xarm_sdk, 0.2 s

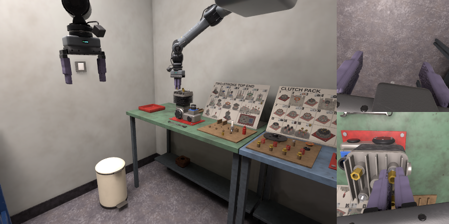R 612 -293 239, 0 0 -100, 98 18 0, 12. L 325 458 361, 0 0 -100, 0 -100 0, 94. Base. Camera -265 686 403, 68 -68 -25, -71 -70 -1
right.set_servo_cartesian([612.0, -292.6, 239.5, -180.0, 0.3, 100.2])
right.set_gripper_position(110)
left.set_servo_cartesian([324.8, 458.0, 361.2, -180.0, 0.0, 0.0])
left.set_gripper_position(850)
base.move(0.0, 0.0, 0.0)

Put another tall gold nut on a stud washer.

right.set_servo_cartesian([611.9, -292.9, 235.0, -180.0, 0.3, 100.2])
right.set_gripper_position(0)
left.set_servo_cartesian([325.0, 457.8, 361.2, -180.0, 0.0, 0.0])
